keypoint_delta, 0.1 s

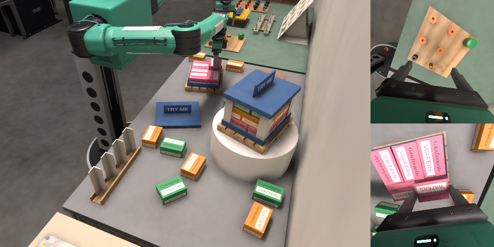R 158 678 1258, -1 100 0, 16 0 99, 84. L 235 637 1662, 0 100 1, 100 0 -4, 103. Base. Camera 778, 0 66 75, 100 0 0

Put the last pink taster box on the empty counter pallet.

R497512499503499509500499492 L500500500 B500500500
